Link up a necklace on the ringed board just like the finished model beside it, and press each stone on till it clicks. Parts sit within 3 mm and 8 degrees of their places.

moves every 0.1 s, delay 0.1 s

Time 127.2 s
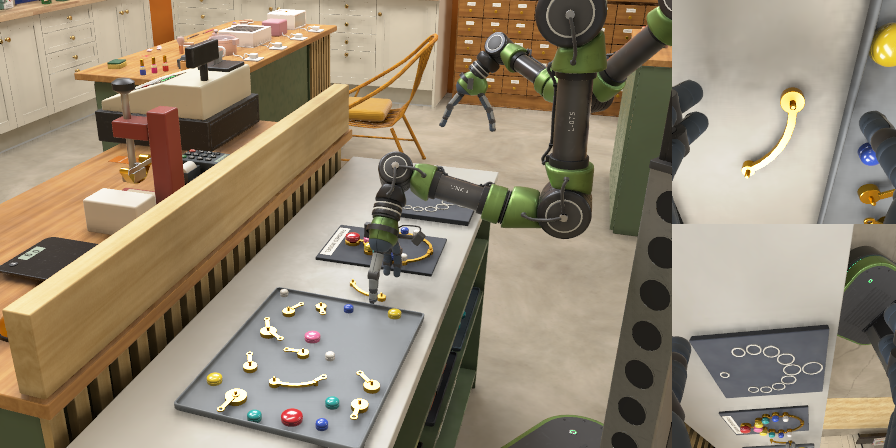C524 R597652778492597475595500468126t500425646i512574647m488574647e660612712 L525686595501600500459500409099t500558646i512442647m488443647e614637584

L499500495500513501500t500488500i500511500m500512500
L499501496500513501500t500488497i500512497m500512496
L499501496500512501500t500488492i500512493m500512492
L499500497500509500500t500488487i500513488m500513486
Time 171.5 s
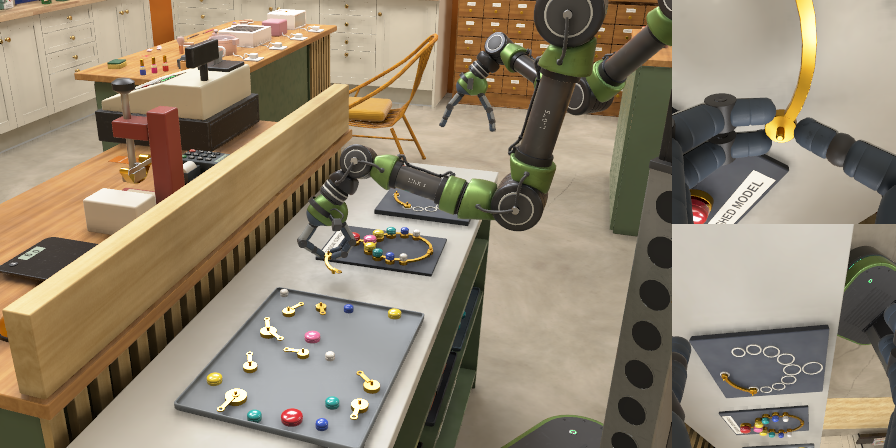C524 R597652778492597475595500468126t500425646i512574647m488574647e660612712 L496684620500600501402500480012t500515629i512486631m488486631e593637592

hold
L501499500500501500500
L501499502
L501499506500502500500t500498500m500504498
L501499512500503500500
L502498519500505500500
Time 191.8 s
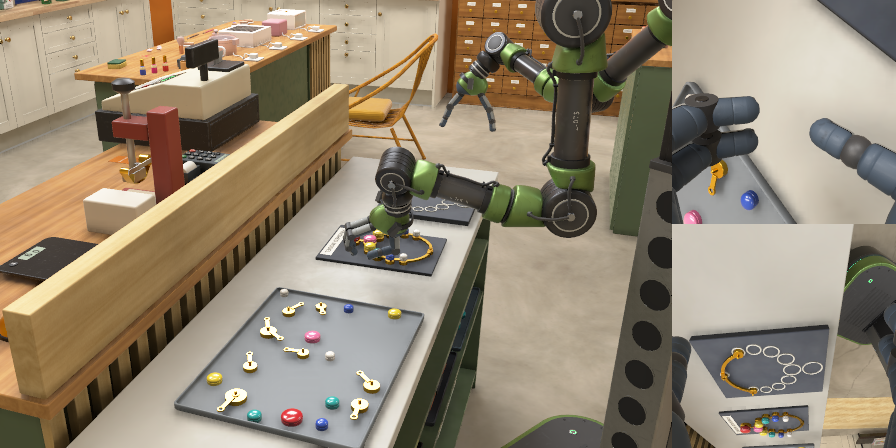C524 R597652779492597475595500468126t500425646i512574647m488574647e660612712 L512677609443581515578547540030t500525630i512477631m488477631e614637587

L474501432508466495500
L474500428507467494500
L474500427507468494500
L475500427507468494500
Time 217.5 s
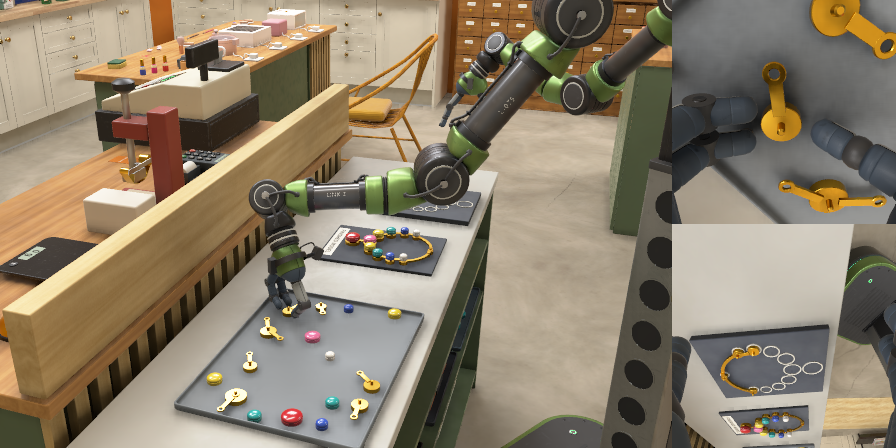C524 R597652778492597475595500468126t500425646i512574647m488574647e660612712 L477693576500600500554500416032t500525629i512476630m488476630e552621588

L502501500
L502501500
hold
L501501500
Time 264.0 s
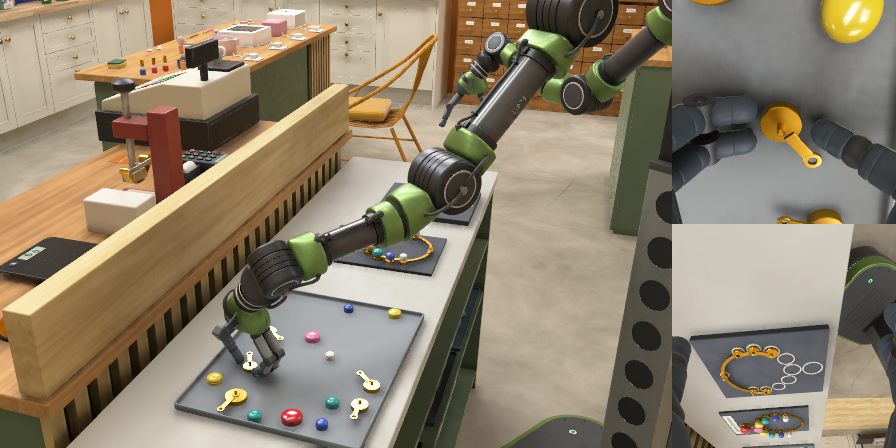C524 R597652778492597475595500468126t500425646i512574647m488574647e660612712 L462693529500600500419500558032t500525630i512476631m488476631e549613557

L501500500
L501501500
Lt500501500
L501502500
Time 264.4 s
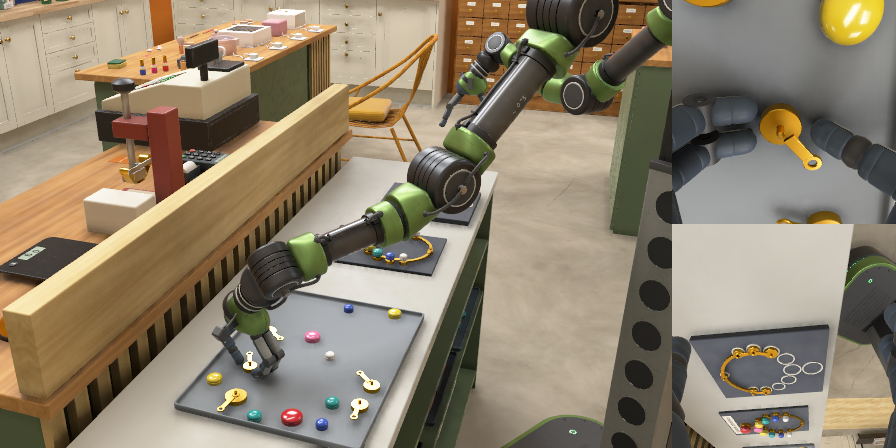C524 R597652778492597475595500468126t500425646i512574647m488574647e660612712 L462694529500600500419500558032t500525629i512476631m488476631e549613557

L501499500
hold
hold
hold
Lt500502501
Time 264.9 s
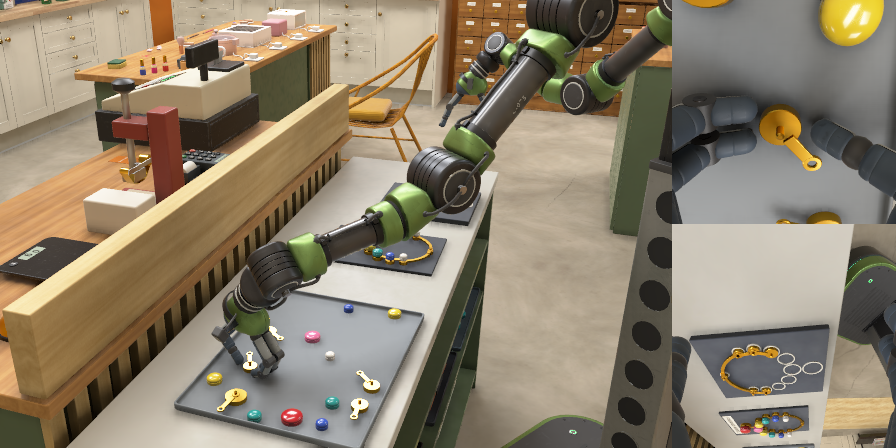C524 R597652778492597475595500468126t500425646i512574647m488574647e660612712 L462694528500600500419500558033t500526629i512476631m488476631e549613557

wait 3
Lt500495501i500505500m500505500
Lt500495500
Lt500495500i500505500m500505500
Lt500495500i500505500m500505500
Lt500495500i500505500m500505500
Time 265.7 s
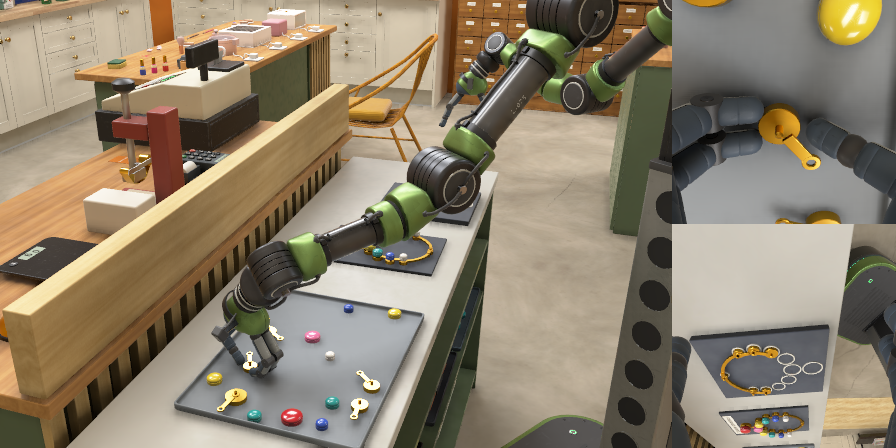C524 R597652778492597475595500468126t500425646i512574647m488574647e660612712 L461694529500600500419500558024t500521630i512480631m488481631e549613557

Lt500495500i500505500m500505500
Lt500499499i500501499m500501499
Lt500498498i500502498m500502498
L502501500t500497498
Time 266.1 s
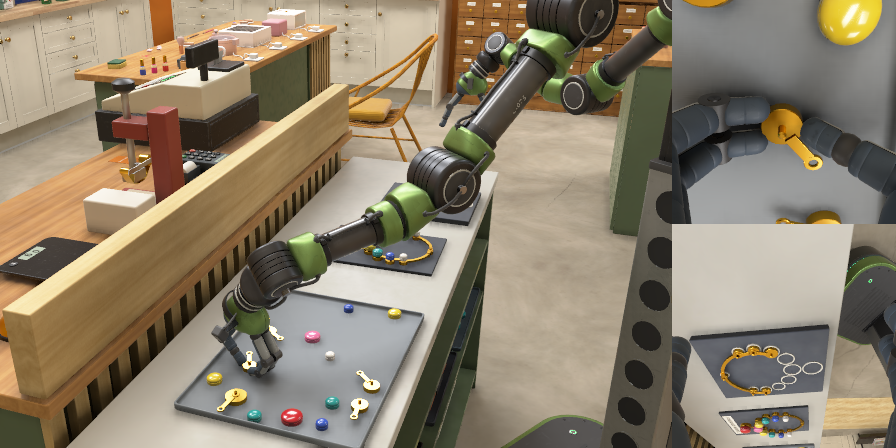C524 R597652778492597475595500468126t500425646i512574647m488574647e660612712 L462694529500600500419500558019t500519629i512483631m488483631e549613557

L501500500t500496498i500503498
Li500503499m500503499
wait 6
L502500500
hold
hold
L501499500
L501497500
L501494500
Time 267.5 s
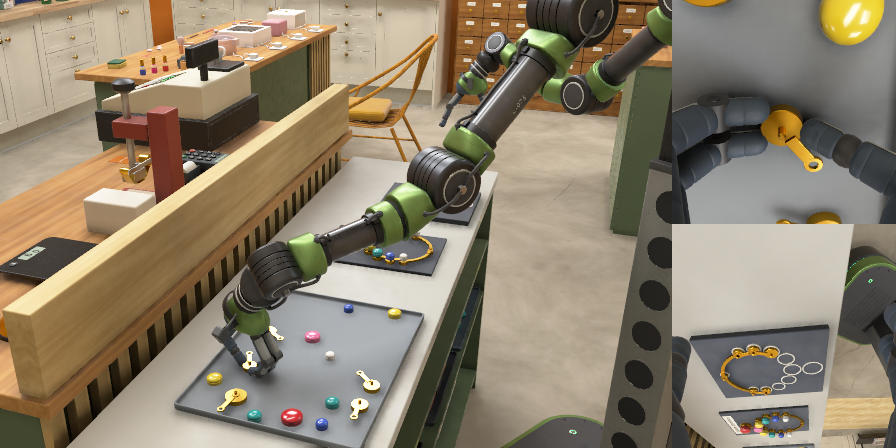C524 R597652778492597475595500468126t500425646i512574647m488574647e660612712 L462694529500600500419500558018t500519629i512483631m488483630e549613557

L501491500
L501490500
L501489500
L502489499
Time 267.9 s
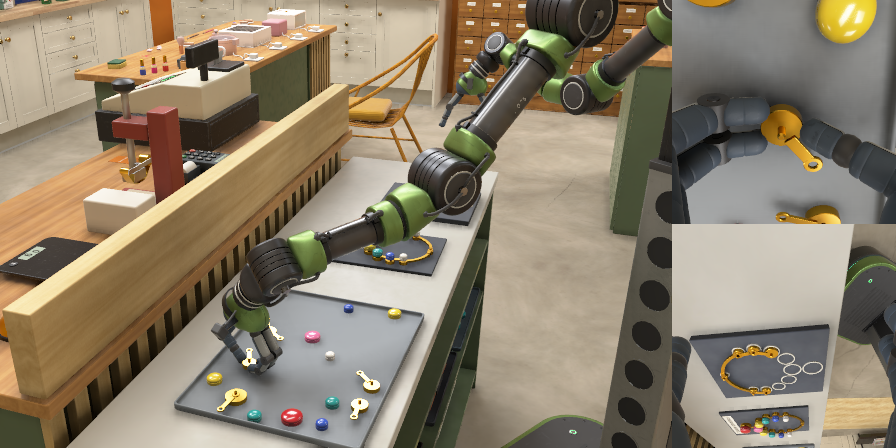C524 R597652778492597475595500468126t500425646i512574647m488574647e660612712 L461691529500600500419500558018t500519629i512483631m488483631e550614557

L502490499
L502492499
L501494499
hold
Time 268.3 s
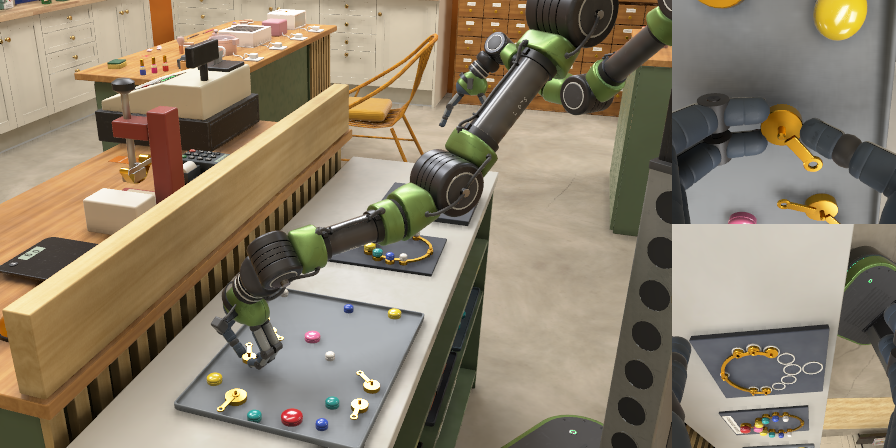C524 R597652778492597475595500468126t500425646i512574647m488574647e660612712 L462689528500600500419500558018t500519629i512483631m488483631e551614557

L501497500
hold
hold
L502499500
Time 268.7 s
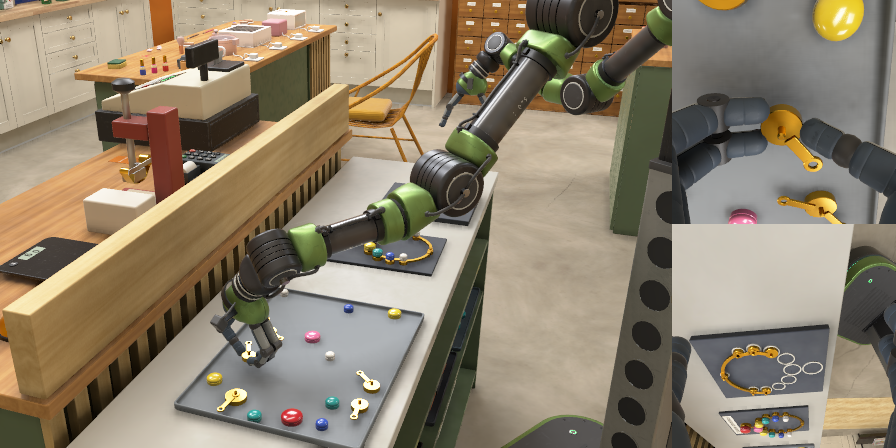C524 R597652778492597475595500468126t500425646i512574647m488574647e660612712 L462688528500600500419500558018t500518629i512483631m488483631e551614557

hold
L502498501500501500500
L501497502
L502494506500504501500
L504491511500506502500
L506488518499511502500
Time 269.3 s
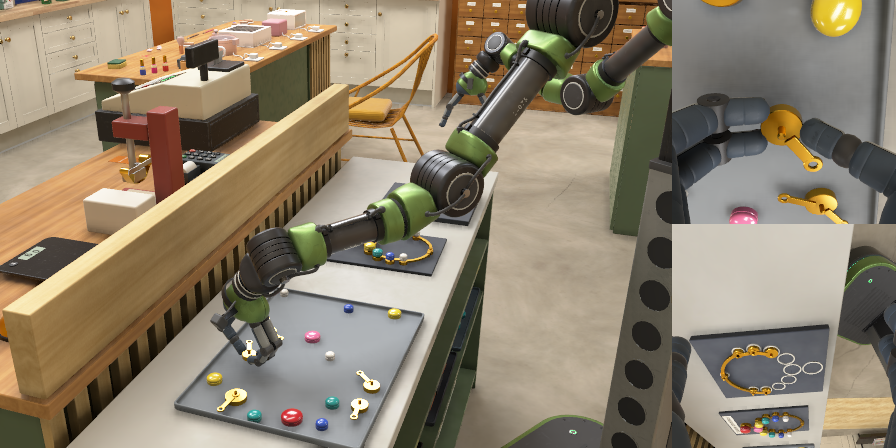C524 R597652778492597475595500468126t500425646i512574647m488574647e660612712 L462687529500600500420500560018t500518629i512483631m488483631e552615559

L508486525499516503500
L510486532498522503500
L512488538498527504500
L514491541497531505500
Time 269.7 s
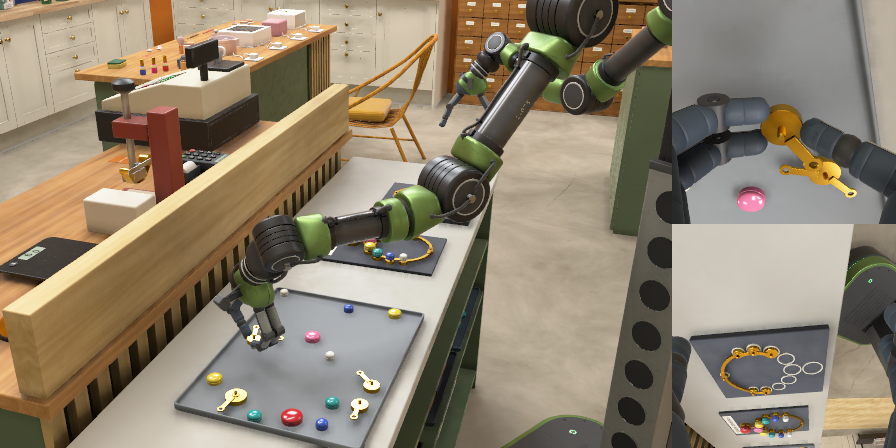C524 R597652778492597475595500468126t500425646i512574647m488574647e660612712 L464683538496600498434498575018t500518629i512483631m488483631e556621564

L516494542497533505500
L517497543497534506500
L518497544496534506500
L517498545496533506500
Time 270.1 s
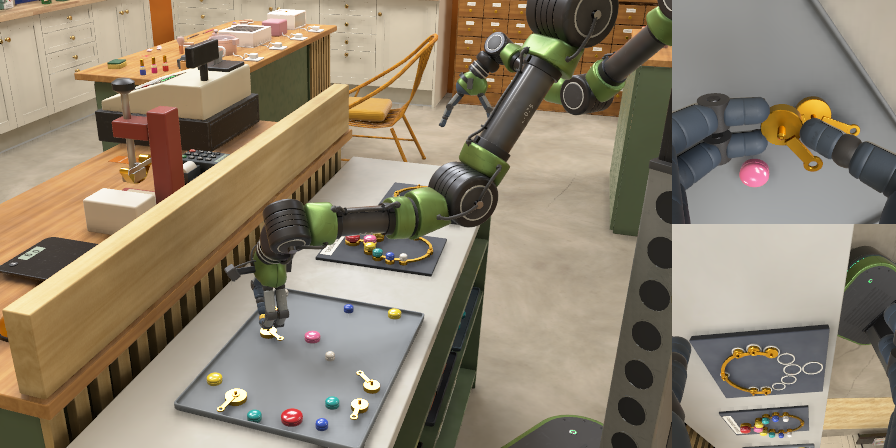C524 R597652778492597475595500468126t500425646i512574647m488574647e660612712 L469681555487599497473499596018t500518629i512483631m488483631e562626570

L516498545495533507500t500498499
L516498544495533507500
L516498544494533508500
L517497544494533508500
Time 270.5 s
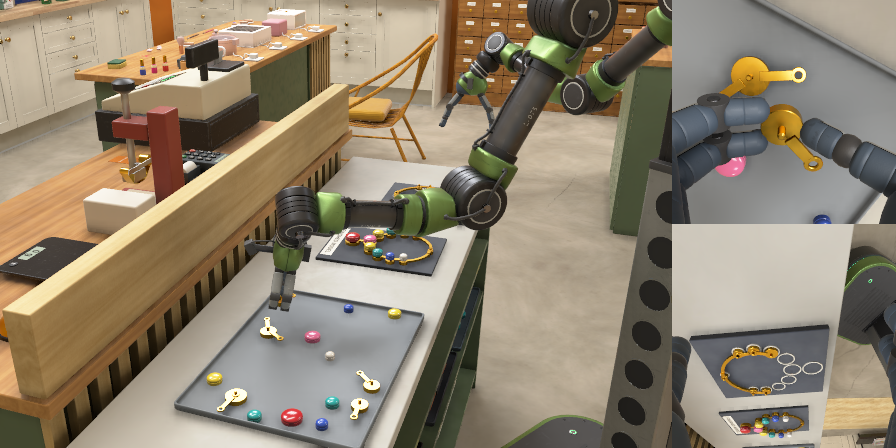C524 R597652778492597475595500468126t500425646i512574647m488574647e660612712 L474681569479598497508505600019t500519629i512483631m488483631e568630577

L518497544493533509500
L518497544493533509500
L517498544493532509500
L516498544492532509500
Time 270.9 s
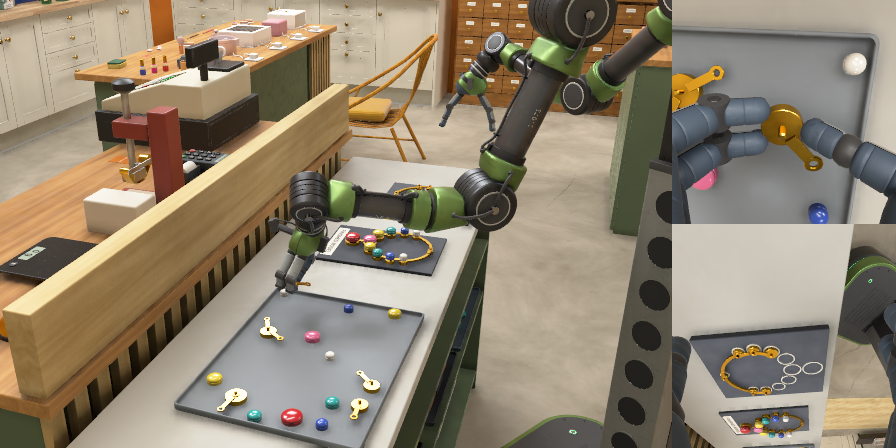C524 R597652778492597475595500468126t500425646i512574647m488574647e660612712 L479680584467594500545516588019t500519629i512483631m488483631e575633583

L517498543492532510500
L517498543492532510500
L517498543492532510500
L516498542491531509500
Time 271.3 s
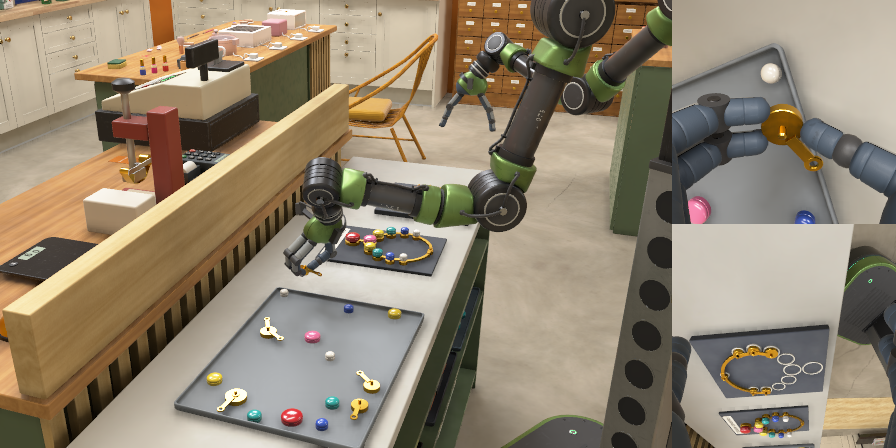C524 R597652778492597475595500468126t500425646i512574647m488574647e660612712 L485679602456590506574533559018t500519629i512483631m488483631e582635587

L517498542491531509500
L516498542491531509500
L515498542491531509500
L515498542490530508500
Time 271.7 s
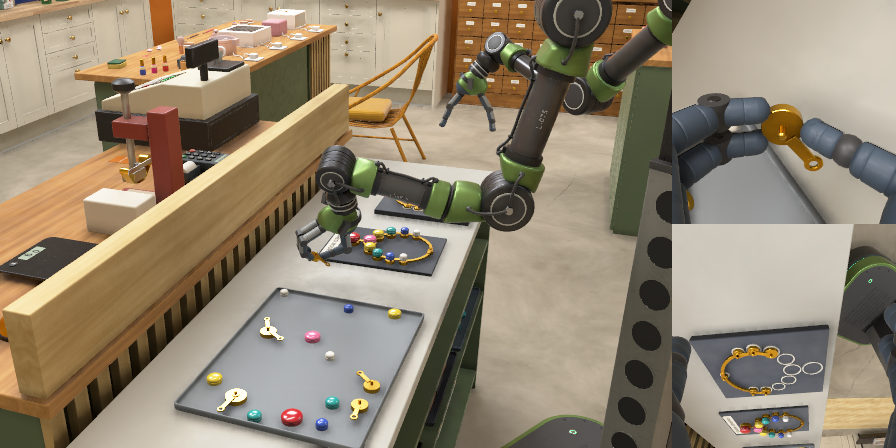C524 R597652778492597475595500468126t500425646i512574647m488574647e660612712 L489679615451586513585545529018t500519629i512483631m488483631e587636590

L515498543490530508500
L516499543490530507500
L515499543490530507500
L516499543490530506500
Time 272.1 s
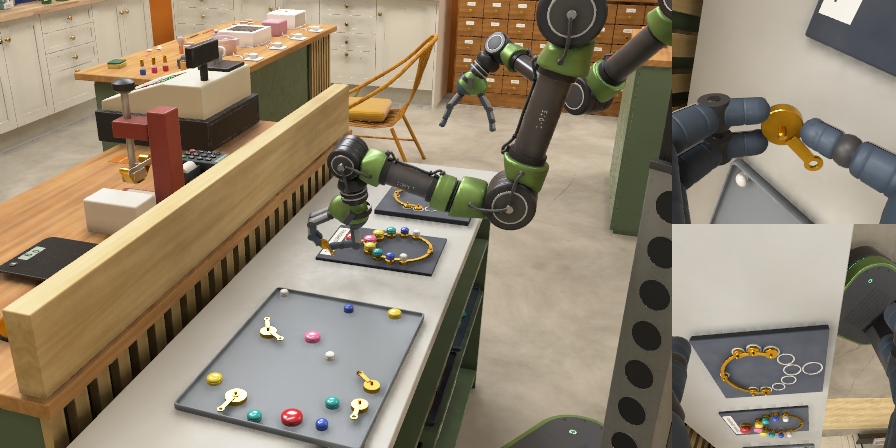C524 R597652778492597475595500468126t500425646i512574647m488574647e660612712 L494679630449583521584554491018t500519629i512483631m488483631e589636593

L516499543489530506500
L518499542489530506500
L521499541489530506500
L526499540490529506500
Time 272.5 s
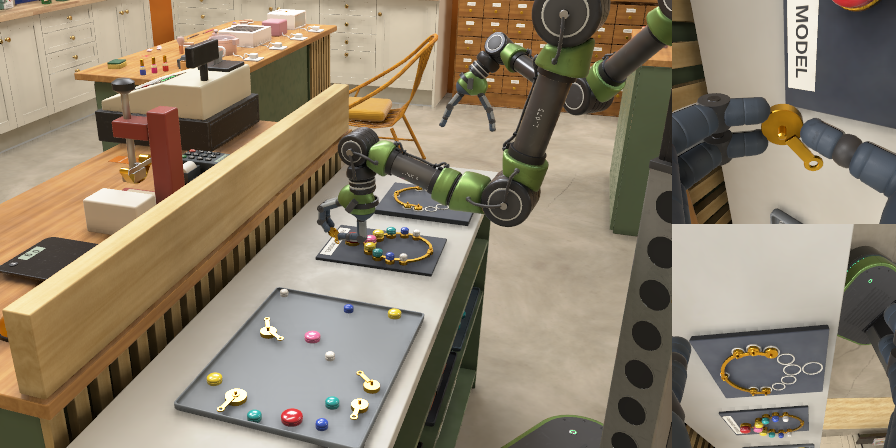C524 R597652779492597475595500468126t500425646i512574647m488574647e660612712 L500678645451583528570556456018t500519629i512483631m488483631e590636596

L530499539490529506500
L533500537491528505500
L534501535492527504500
L535501533492526503500
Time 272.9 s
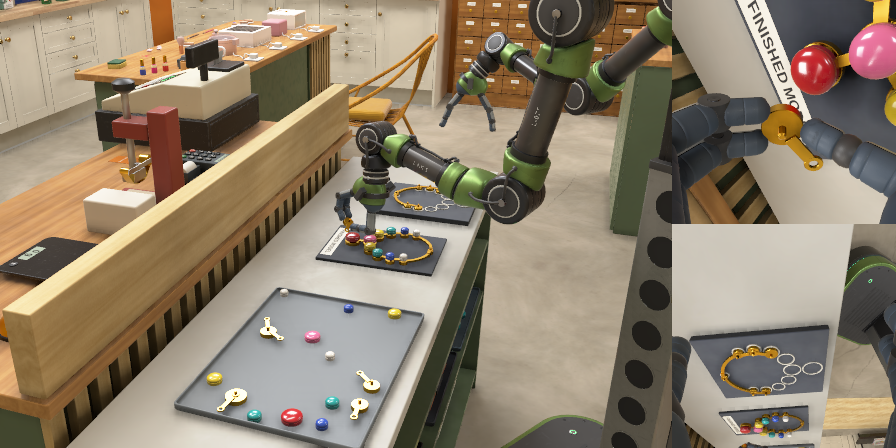C524 R597652779492597475595500468126t500425646i512574647m488574647e660612712 L510678659456584534546553429018t500519629i512483631m488483631e592636598

L535501533492525503500
L537500532492525503500
L538500531492525502500
L538500531492526502500
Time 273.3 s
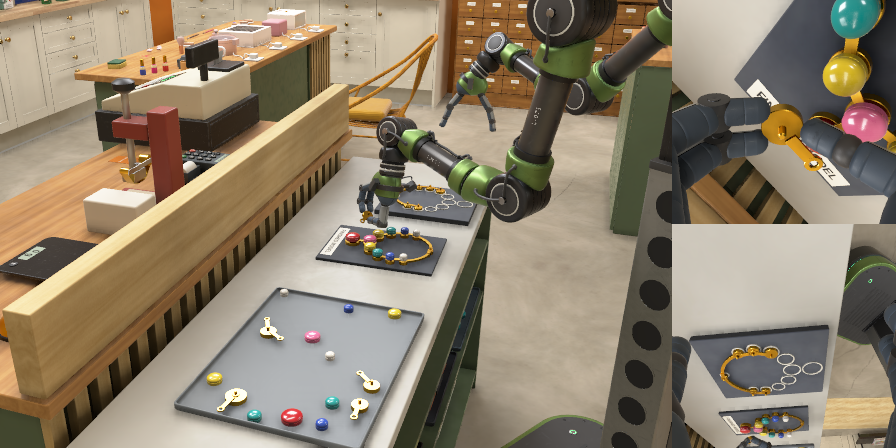C524 R597652779492597475595500468126t500425646i512574647m488574647e660612712 L524679672465586538516545412018t500519629i512483631m488483631e595636600

L538501532491526501500
L537501533491526501500
L537502533490526500500
L536502532490526500500
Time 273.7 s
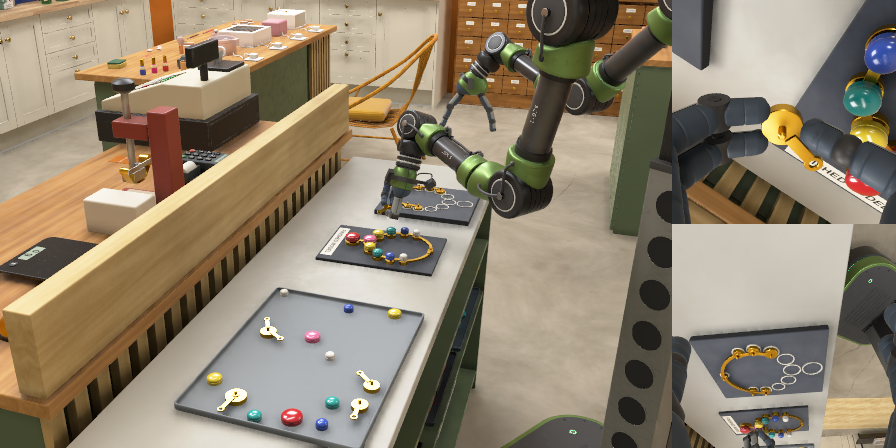C524 R597652779492597475595500468126t500425646i512574647m488574647e660612712 L536680682475589537491536407018t500519629i512483631m488483631e595636605

L536501532489526499500
L536501532488527499500
L536501533488527499500
L536502533487526498500
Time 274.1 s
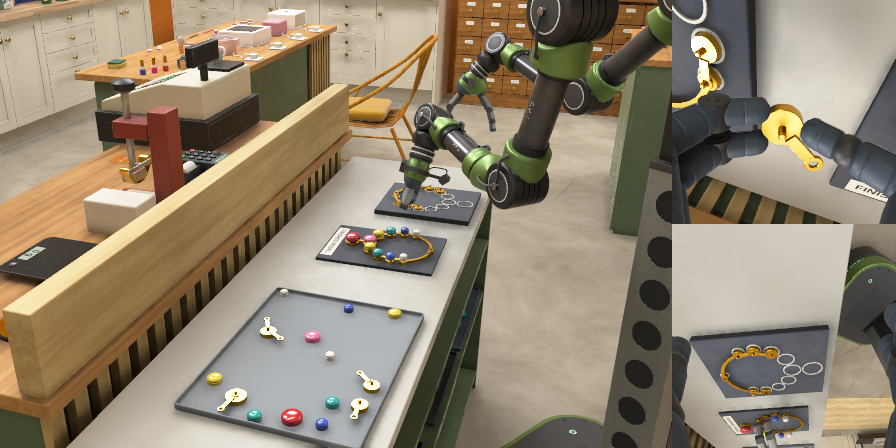C524 R597652779492597475595500468126t500425646i512574647m488574647e660612712 L550681695488595529458522412018t500519629i512483631m488483631e595633614

L534504531487525497500
L530507528487522497500
L524510524487518496500
L516512517488511496500
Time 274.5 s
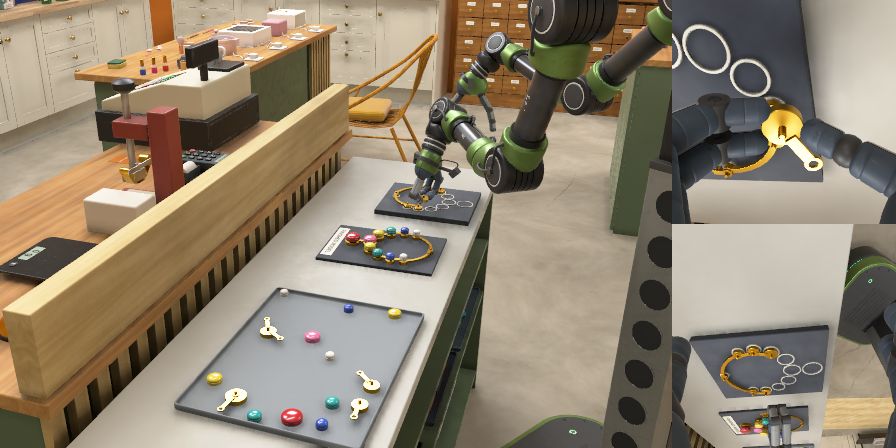C524 R597652779492597475595500468126t500425646i512574647m488574647e660612712 L560683704496598518438511423018t500519629i512483631m488483631e596629626

L509513509489506496500
L505510503491502497500
L502505500493501497500
L501501499
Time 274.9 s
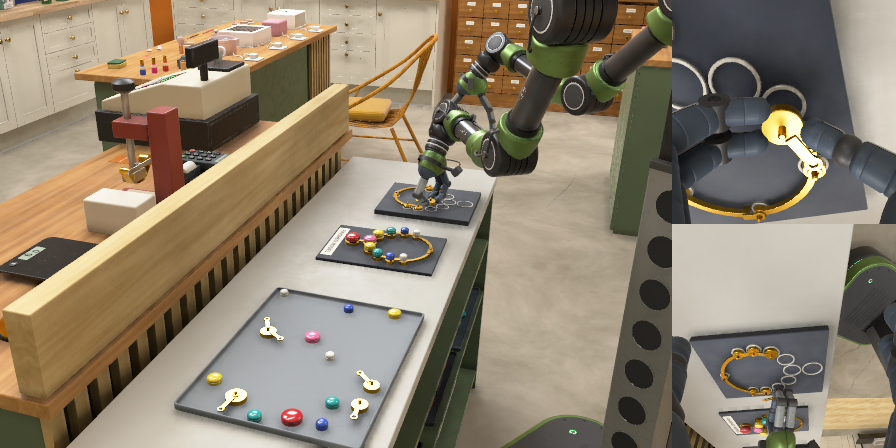C524 R597652779492597475595500468126t500425646i512574647m488574647e660612712 L563687708502600504432504427018t500519629i512483631m488483631e595624635

hold
hold
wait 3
L499500498
L498500498
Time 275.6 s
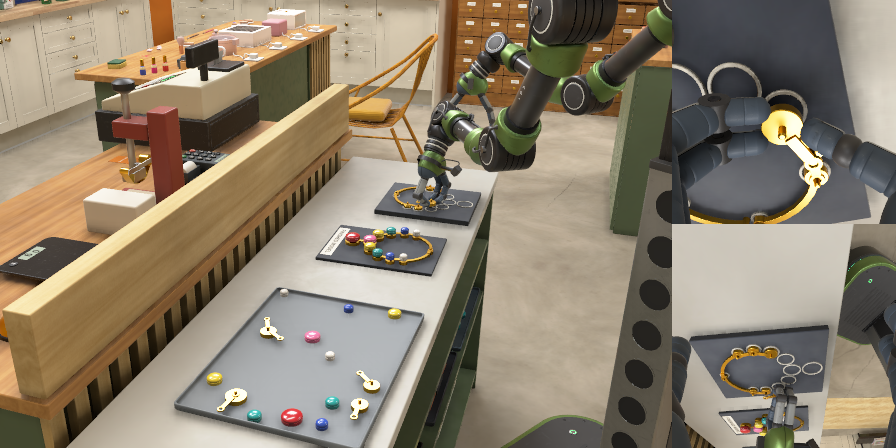C524 R597652779492597475595500468126t500425646i512574647m488574647e660612712 L564687708503600502432504427018t500519629i512483631m488483631e594624635

hold
hold
hold
L501500499499500501500
hold
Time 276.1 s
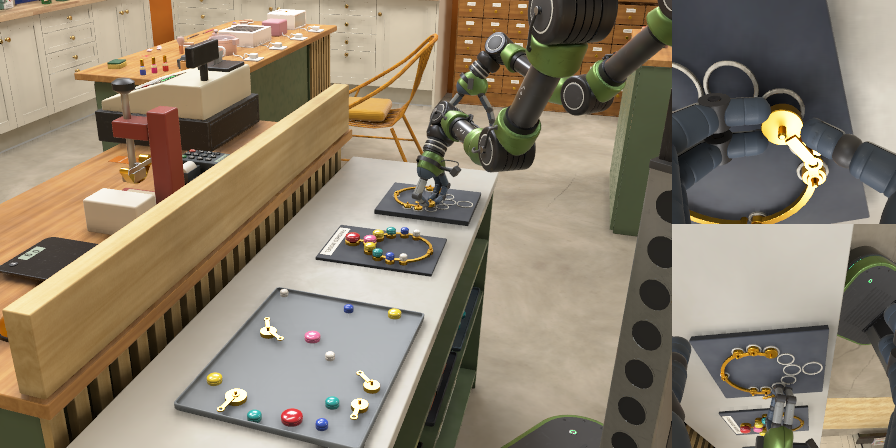C524 R597652779492597475595500468126t500425646i512574647m488574647e660612712 L563688708502600501432503427018t500519629i512483631m488483631e594624635

L502501500499499501500
hold
L501501499
L500502498
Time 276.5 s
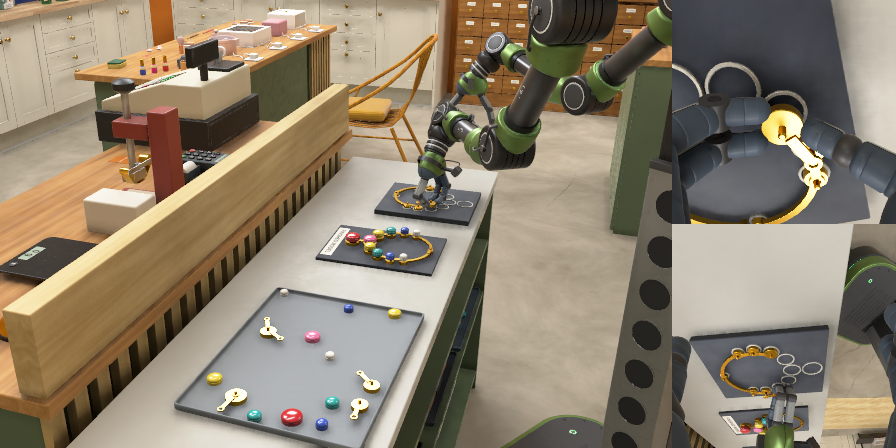C524 R597652779492597475595500468126t500425646i512574647m488574647e660612712 L564688708502600501433502426018t500519629i512483631m488483631e594623636

hold
hold
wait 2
L500500499
hold
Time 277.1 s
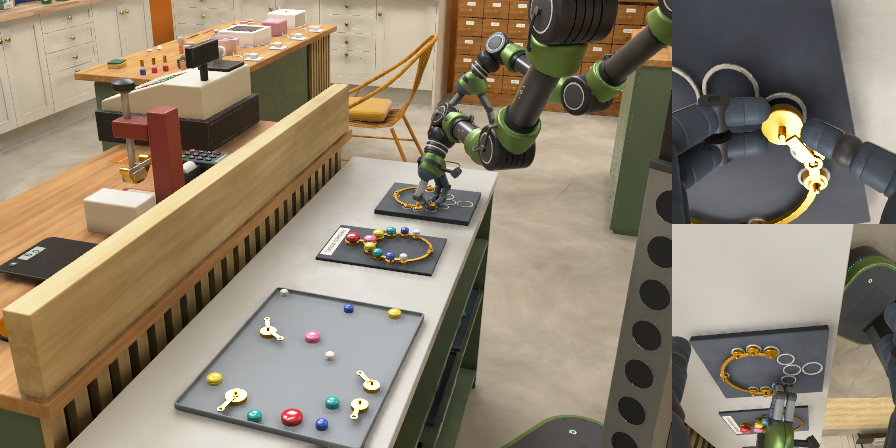C524 R597652779492597475595500468126t500425646i512574647m488574647e660612712 L564689708502600501433502426018t500519629i512483631m488483631e594623636

L499500499t500498500i500503498m500503498
L499500499
L499501499
L500502499
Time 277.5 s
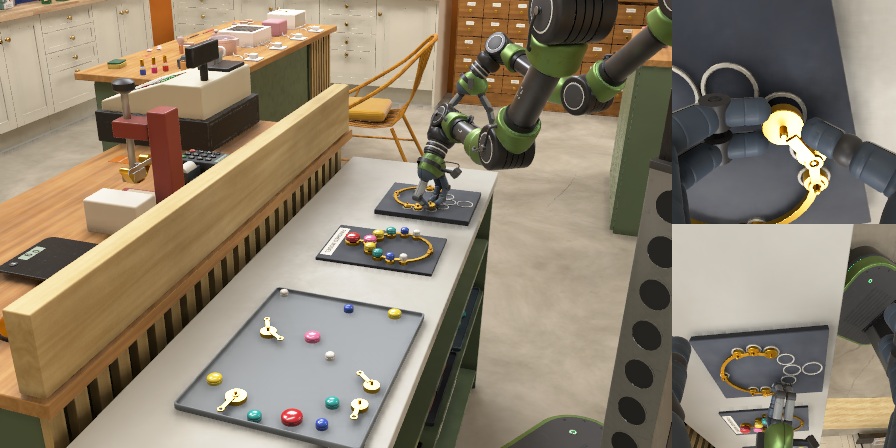C524 R597652779492597475595500468126t500425646i512574647m488574647e660612712 L563689708502600501433502426019t500519630i512484630m488484630e594623637

L501503499
L501503499
hold
L500501499
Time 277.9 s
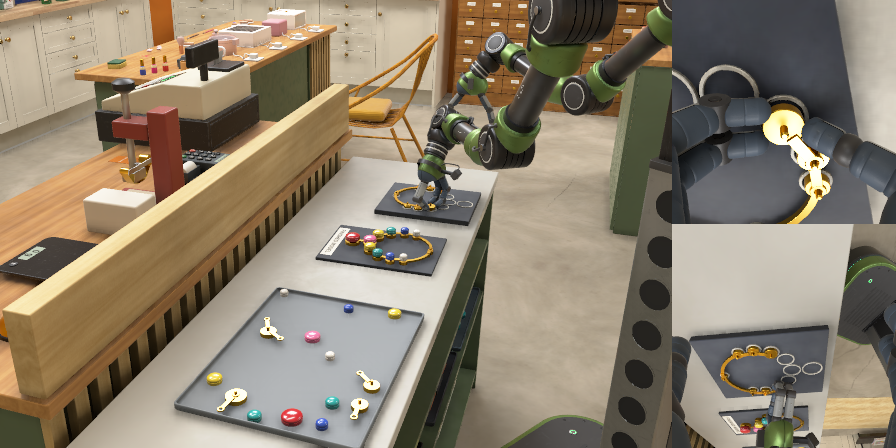C524 R597652779492597475595500468126t500425646i512574647m488574647e660612712 L563690708502600501433502426019t500520630i512484630m488484630e594623637

L500501498
L500502498
hold
hold
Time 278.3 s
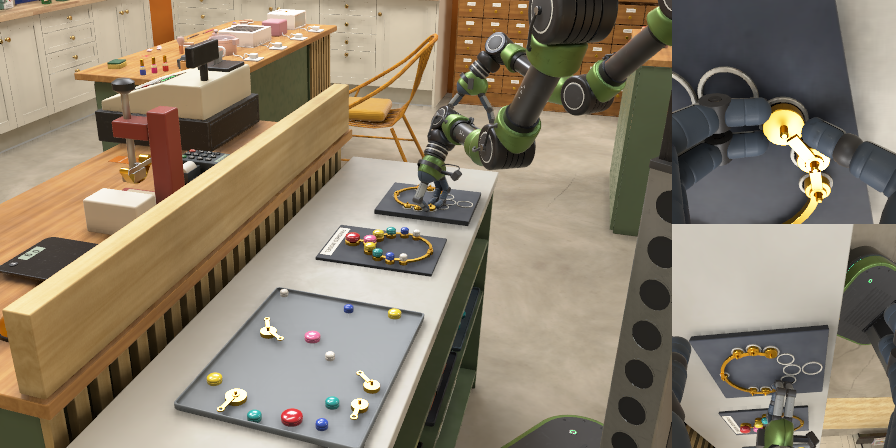C524 R597652779492597475595500468126t500425646i512574647m488574647e660612712 L564691708502600501433502426018t500519630i512484630m488484630e594623637

L500499499
hold
hold
Lt500496498i500502499
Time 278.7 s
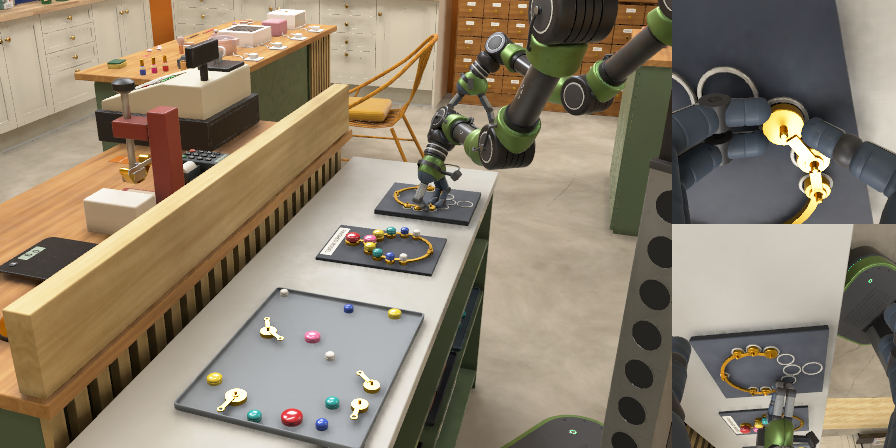C524 R597652779492597475595500468126t500425646i512574647m488574647e660612712 L564691708502600501433502426018t500519629i512484630m488484630e594623637

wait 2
Lt500498499m500502499
Lt500499500i500501500m500501500
Lt500501500i500499500m500499500
Lt500503500i500497500m500497500
hold
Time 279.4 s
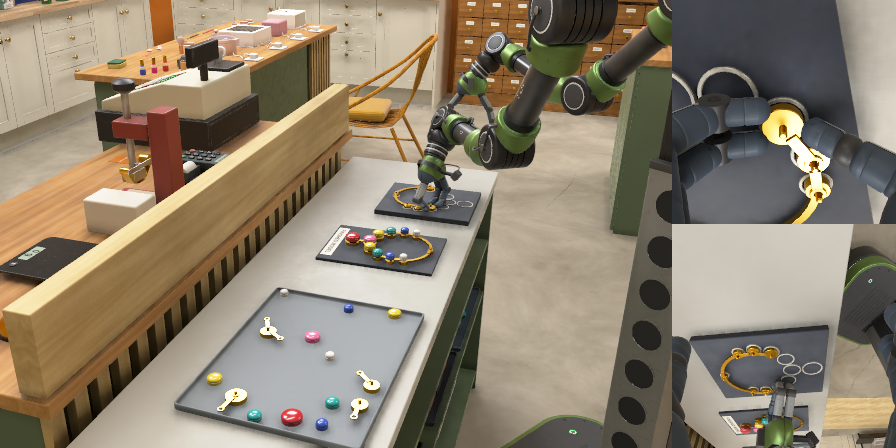C524 R597652779492597475595500468126t500425646i512574647m488574647e660612712 L563691708502600501433502426020t500520629i512483630m488483630e594623637

hold
Lt500503500i500495500m500496500
Li500496500m500496500
hold
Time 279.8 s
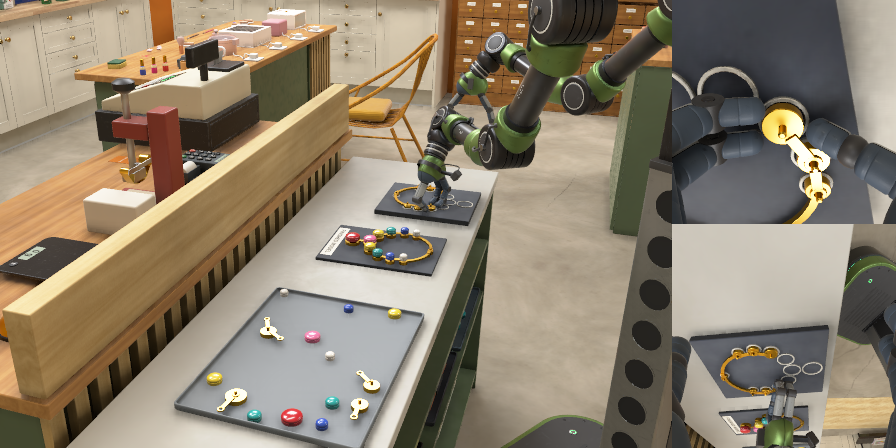C524 R597652779492597475595500468126t500425646i512574647m488574647e660612712 L563691708502600501433502426029t500524629i512478630m488478630e594623637

hold
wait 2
L500498499
L500496499501500501500
L500490498504500502500
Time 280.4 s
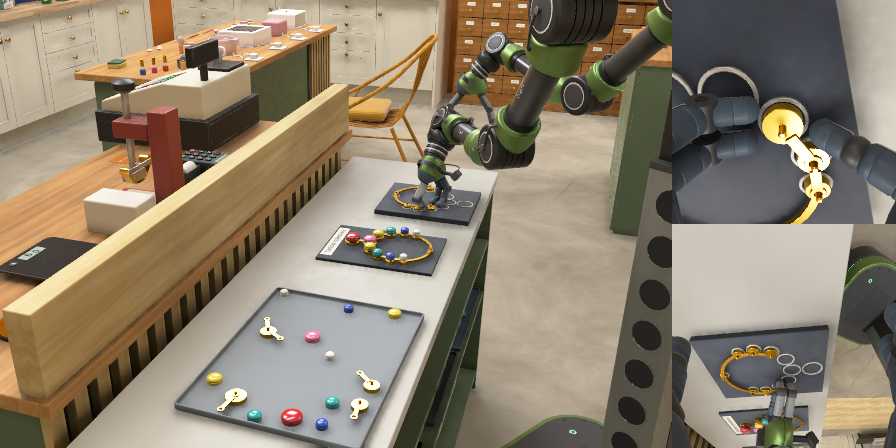C524 R597652779492597475595500468126t500425646i512574647m488574647e660612712 L563690708502600501433502426030t500524629i512477630m488477630e594623637

L500484497508500503500
L499475493511500505500
L497470486513499506500
L492474471513498506500
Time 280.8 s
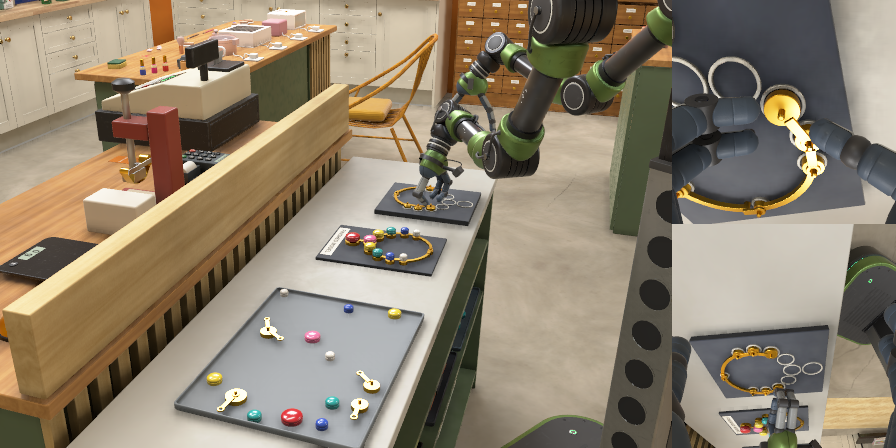C524 R597652779492597475595500468126t500425646i512574647m488574647e660612712 L563683707496599512433507426030t500524629i512477630m488477630e596628628

L487482456512498506500t500501500i500499500m500499500
L484491445510497506500
L483496440508497506500
L481499438506497506500
